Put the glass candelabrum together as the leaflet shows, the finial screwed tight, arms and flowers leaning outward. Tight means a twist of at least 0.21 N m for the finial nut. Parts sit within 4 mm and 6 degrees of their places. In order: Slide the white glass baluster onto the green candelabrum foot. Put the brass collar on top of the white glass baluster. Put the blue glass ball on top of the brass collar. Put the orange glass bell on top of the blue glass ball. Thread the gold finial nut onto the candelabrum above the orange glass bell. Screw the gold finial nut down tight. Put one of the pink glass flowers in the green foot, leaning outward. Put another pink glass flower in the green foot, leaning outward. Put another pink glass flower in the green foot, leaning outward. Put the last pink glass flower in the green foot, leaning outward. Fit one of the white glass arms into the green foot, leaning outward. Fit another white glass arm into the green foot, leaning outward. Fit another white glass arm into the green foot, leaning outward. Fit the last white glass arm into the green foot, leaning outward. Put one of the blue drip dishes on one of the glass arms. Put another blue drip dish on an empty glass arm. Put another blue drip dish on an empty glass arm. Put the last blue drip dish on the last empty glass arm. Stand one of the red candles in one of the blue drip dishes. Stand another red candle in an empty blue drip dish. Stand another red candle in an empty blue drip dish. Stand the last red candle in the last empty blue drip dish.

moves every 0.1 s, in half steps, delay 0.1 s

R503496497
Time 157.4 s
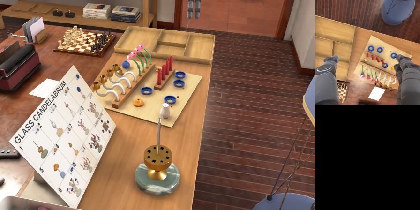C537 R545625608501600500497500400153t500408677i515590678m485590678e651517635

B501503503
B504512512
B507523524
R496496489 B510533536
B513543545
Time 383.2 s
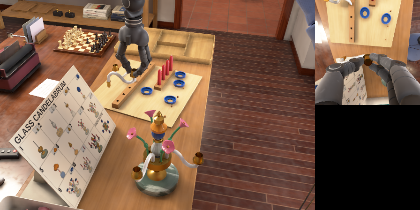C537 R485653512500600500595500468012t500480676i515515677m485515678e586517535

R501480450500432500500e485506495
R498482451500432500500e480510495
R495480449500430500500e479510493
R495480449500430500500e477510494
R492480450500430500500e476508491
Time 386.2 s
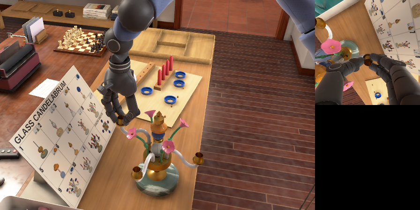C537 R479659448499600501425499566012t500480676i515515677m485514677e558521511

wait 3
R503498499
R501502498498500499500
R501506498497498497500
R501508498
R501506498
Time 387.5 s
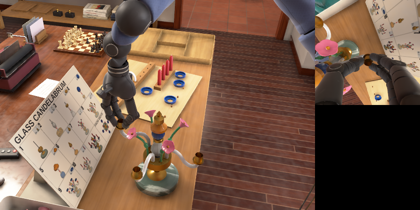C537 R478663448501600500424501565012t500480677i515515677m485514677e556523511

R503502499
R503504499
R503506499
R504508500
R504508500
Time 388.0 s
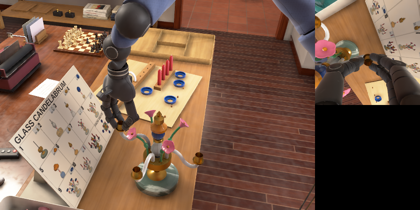C537 R478665448501600500424501565012t500480677i515515677m485514677e555524511

R503506499
R503506499e489516506
R503506499
R503504499
hold
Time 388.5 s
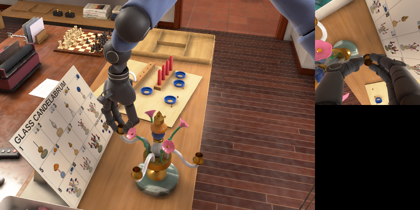C537 R478668448501600500424501565012t500480677i515515677m485514677e553526511

hold
R503496499
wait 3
Rt500509496i500493497m500493497
Rt500503499i500498499m500498499
Rt500499500i500501500m500501500
Rt500498500i500502500m500502500
Rt500497500i500503500m500503500
hold
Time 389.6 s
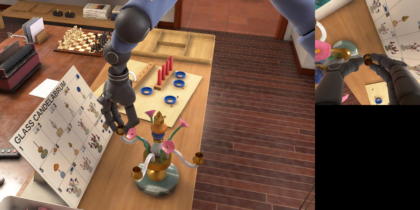C537 R478668448501600500424501565016t500478677i515517678m485517678e553526511

Ri500502500m500502500
Rt500501500
R503494499t500498500i500505500m500505500
R503480499m500505500
R502462501500504500500t500497500i500504500
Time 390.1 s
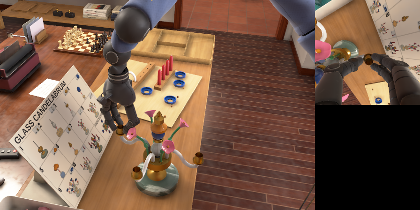C537 R478668448501600500424501565023t500476677i515521678m485521678e553526511

R503456503500518500500
R503458508500534500500m500501500
R502468521501550498500i500501500
R498476532501562498500
R497484540500568500500
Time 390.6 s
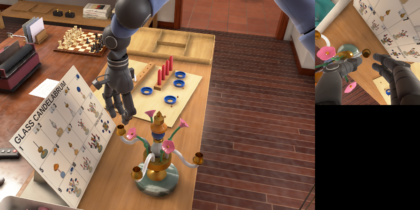C537 R478658452501600499448501585028t500474677i515524678m485524678e557524515

R497490545500570500500e503532541
R496492547503570499500e501532540
R495494548503570499500
R494496550503570499500
R496498551503570499500
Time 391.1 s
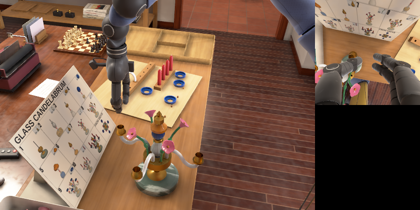C537 R476657465501600499514501599028t500474677i515525678m485524678e560531527

R497498554502570501500
R496500556502570501500
R496502557501570498500
R495502555501570498500
R496504556502570501500e507522523
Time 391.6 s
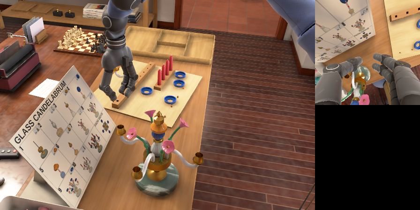C537 R474657481501600499573500568028t500474677i515525678m485524678e563539537

R496504557502570501500e510510516
R496502557503570499500
R496504557503570499500e505510513
R495504559502570501500e508504510
R496502557502570501500e508514517
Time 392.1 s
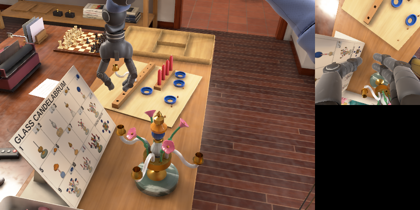C537 R471660497501600499600499506028t500474677i515525678m485524678e567543544

R497504558502570501500e505514513
R495504559503570499500e504504506
R496504557501570498500e501516512
R496504557500570500500e501512512
R495506559502570501500e502506505
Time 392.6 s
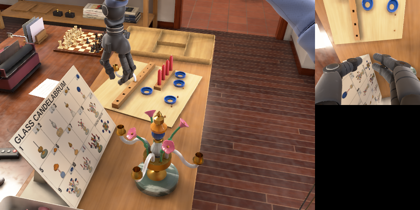C537 R469662514501600499581498441028t500474677i515525678m485524678e570545548

R496502557502570501500e499516511
R496504557502570501500e498516508
R495504559502570501500e497506503
R496502557500570500500e496518509
R497504558500568500500e495528515
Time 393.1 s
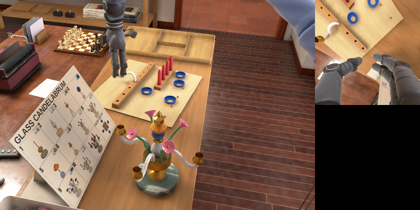C537 R467664530501600499525499403028t500474677i515525678m485524678e572547551

R497506560503570499500e492516503
R495504559503570499500e491512500
R495502555502570501500e490522507
R496504556500570500500e491514500
R497506560500570500500e487516499
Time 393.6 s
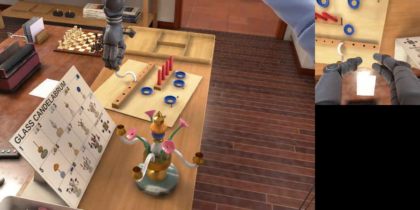C537 R464666547501600499459500409028t500474677i515525678m485524678e572551554

R495504559502570501500e487526505
R495506559502570501500e485518500
R496508557502570501500e483520499
R496508557502570501500e480532504
R496510557500570500500e479524497
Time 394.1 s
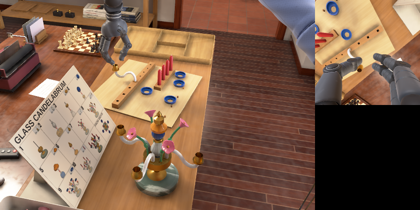C537 R462669564500600500410500456028t500474677i515525678m485524678e571554555

R496510557500568500500e478526496
R497510554502566501500e479538503
R498514547502560501500e478534501
R500516544500552500500e476520491
R499514535502542501500e476520491
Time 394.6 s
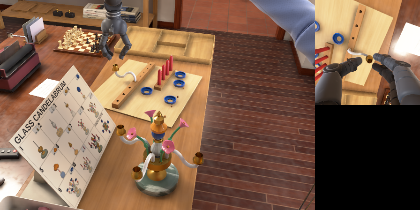C537 R460673579500600499401501517028t500474677i515525678m485524678e568561556

R500514524502532501500
R501514516502522501500
R502514510500512500500
R504506502499504502500
hold
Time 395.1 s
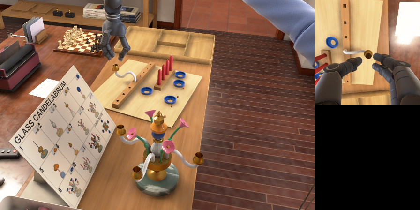C537 R459678585501600500408501539028t500474677i515525678m485524678e565565556

hold
hold
R503496499
hold
hold
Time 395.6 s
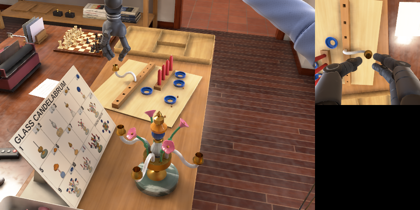C537 R459678585500600500408500539028t500474677i515525678m485524678e566566556

hold
R503512497
R502530496
R503540499
R504538500
R505528498
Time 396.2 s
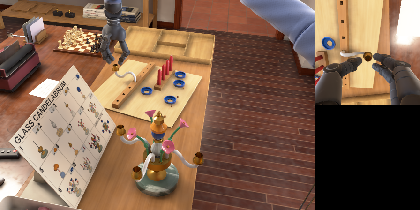C537 R459684585500600500408500539028t500474677i515525678m485524678e564569557

R503516497
R503506497
hold
hold
hold
Rt500505500i500495500m500496500
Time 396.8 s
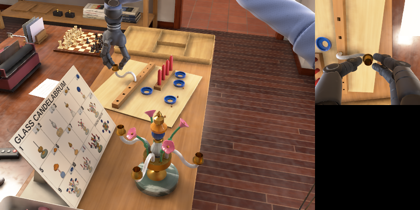C537 R459689585500600500408500539028t500474677i515525678m485524678e564572558

hold
Rt500505500m500496500
Rt500505500i500495500m500496500
Rt500505500i500495500m500496500
Rt500500499m500496500
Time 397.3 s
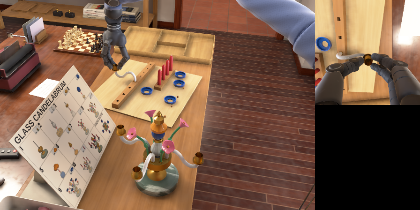C537 R459689585500600500408500539017t500480677i515519678m485519678e564572558

Rt500499499i500500499m500495500
Rt500505498i500498499m500498499
Rt500512497i500494498m500496498
Rt500513496i500493498m500495498
Ri500493498m500494498
Rt500512495i500492497m500493497
Rt500513495i500491497m500492497
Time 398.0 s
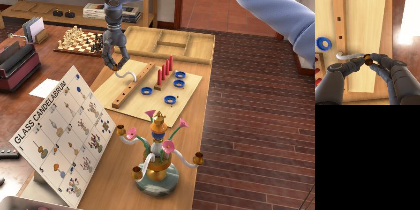C537 R459690585500600500408500539013t500482676i515517678m485516678e564572558

Rt500514494i500490496m500491496
hold
hold
Rm500492497
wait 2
R503482499
R503468499
R503460499
R503460499502498501500
R504464495500488500500
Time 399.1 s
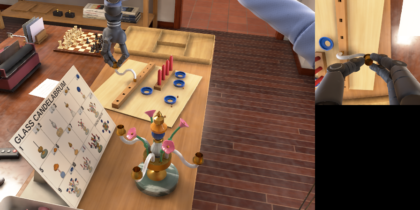C537 R459685585500600500408500539012t500482676i515516677m485516677e565570558

R509470491500476500500
R515472483501462498500
R521468472501450498500e504466486
R528466462500440500500e515458491
R532468455500434500500e519456491
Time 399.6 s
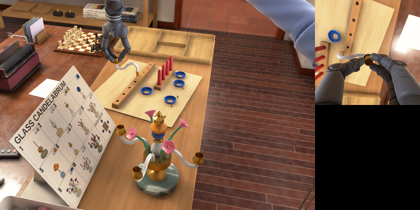C537 R461677581500600500401500512012t500482676i515516677m485516677e568562556

R534472450500432500500e518458490
R536476446500430500500e518458489
R537478444501430498500
R539478443501432498500
R539480443498432499500
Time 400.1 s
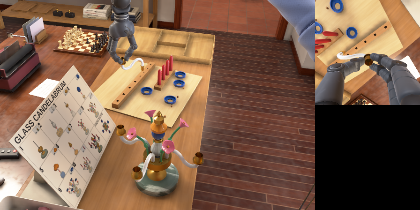C537 R470671568500600501415500448012t500482676i515516677m485516677e577547554

R540480441498430499500
R538482441500430500500
R539482439500430500500e512456475
R539484439499432497500
R539482439499432497500
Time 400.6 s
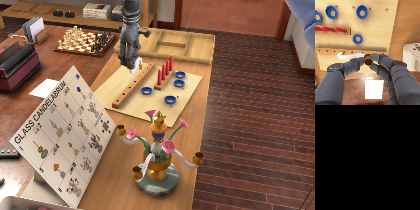C537 R481667552500600501467501406012t500482676i515516677m485516677e585533549

R541484440500430500500
R541482440500430500500
R541482440498432499500
R540484437498432499500e509464467
R540486437500430500500e512476483
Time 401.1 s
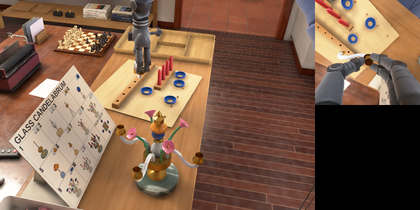C537 R491663535500600501533501406012t500482676i515516677m485516677e590520542

R541484440501430498500e518498508
R540484441499432497500e521514527
R540486441498432499500e516508518
R540484437498430499500e513510519
R541484435501430498500e510510516
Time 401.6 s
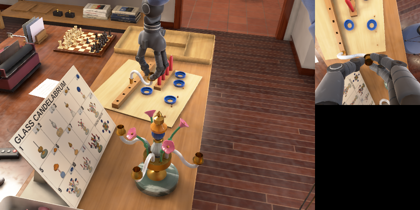C537 R502660518500600501585501447012t500482676i515516677m485516677e597516542

R540484437501432498500e508518521
R540484437501432498500e506508511
R538488436499430497500e501510512
R537488433499430497500e496516514
R536490431498432499500e493504501
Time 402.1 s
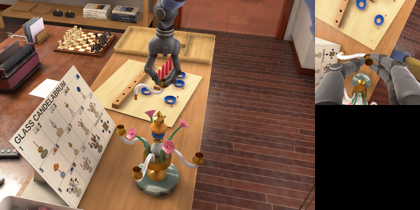C537 R513657501500600502599499512012t500482676i515516677m485516677e600518545

R535490428498432499500
R532492425501432498500e479506497
R529496423501434498500e470524508
R522502424498442499500
R516504428498450499500
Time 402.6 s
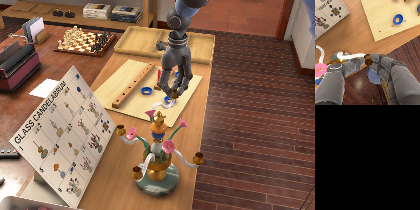C537 R522655480500600503571498571012t500482676i515516677m485516677e596518543

R506508434498462499500
R499510445498476499500
R496510461498488499500
R496506476
hold
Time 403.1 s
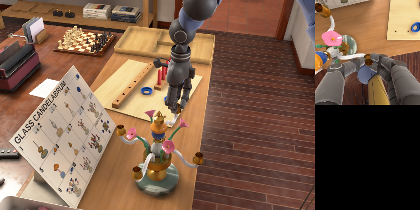C537 R523659464501600503545497589012t500482676i515516677m485516677e586516535

R501498498
hold
hold
hold
hold
hold
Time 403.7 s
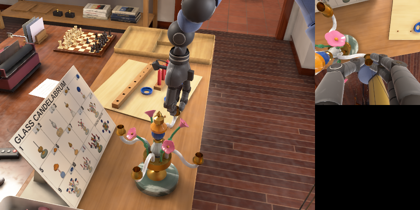C537 R522659463501600502545498589012t500482676i515516677m485516677e585517534

R505498498
R506502496
R504506495501498503500
R503508497
R503506497
R503504499
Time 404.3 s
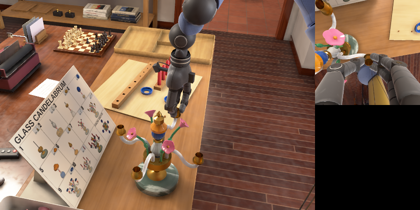C537 R522661463500600502544498590012t500482676i515516677m485516677e584517534

R503502499
R503500499
R503502499
R503502499
R503504499
